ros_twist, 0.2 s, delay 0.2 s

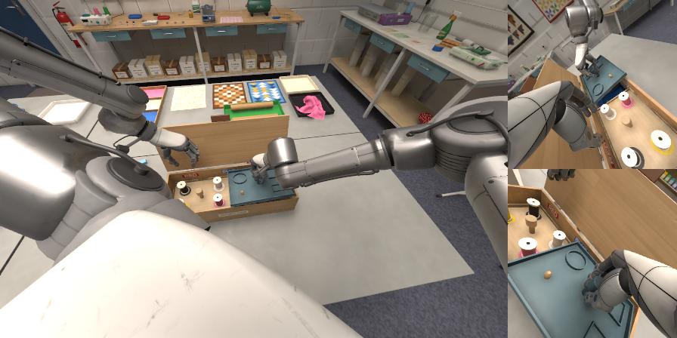R 438 249 147, -9 -13 -99, 41 90 -15, 4, tips 17 40 133, 26 64 136, 7 57 134, -11 47 60. L 287 485 232, 0 0 -100, -71 71 0, 42, tips 14 -21 134, 25 -80 135, 7 -80 135, -11 -81 131. Base. Head 36 53. Camera 115 47 718, 49 35 -80, 58 -81 0

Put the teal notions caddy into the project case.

right_twist: {linear: {x: 0.014, y: 0.013, z: 0.001}, angular: {x: 0.00, y: 0.00, z: 0.00}}
right_gripper: {position: 0.000}
right_thumb: {thumb_x: -0.002, thumb_y: -0.005, thumb_z: 0.002}
right_index: {index_x: 0.002, index_y: 0.005, index_z: 0.001}
right_middle: {middle_x: 0.000, middle_y: 0.005, middle_z: 0.000}
right_ring: {ring_x: 0.000, ring_y: 0.000, ring_z: 0.000}
left_twist: {linear: {x: 0.000, y: 0.002, z: -0.001}, angular: {x: 0.00, y: 0.00, z: 0.00}}
left_gripper: {position: 0.042}
left_thumb: {thumb_x: 0.000, thumb_y: 0.000, thumb_z: 0.000}
left_index: {index_x: 0.000, index_y: 0.000, index_z: 0.000}
left_middle: {middle_x: 0.000, middle_y: 0.000, middle_z: 0.000}
left_ring: {ring_x: 0.000, ring_y: 0.000, ring_z: 0.000}
cmd_vel: {linear: {x: 0.000, y: 0.000}, angular: {z: 0.00}}
head: {pan: 0.00, tilt: 0.00}
